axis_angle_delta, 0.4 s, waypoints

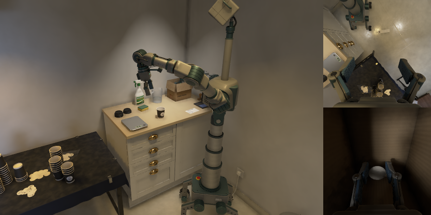R 317 -804 61, 0 1 -100, 65 -76 0, 39. L 460 350 489, -24 0 -97, 0 100 0, 96. Base. Camera 224 1563 959, 12 -90 -42, -99 -14 0

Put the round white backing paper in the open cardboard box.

right position: 0.0 0.0 -3.0; rotation: -0.68 -0.73 -0.01 0.5; gripper: 5.3
left position: 0.0 0.0 0.0; rotation: -0.09 0.96 0.25 0.2
base: 0.0 0.0 0.1
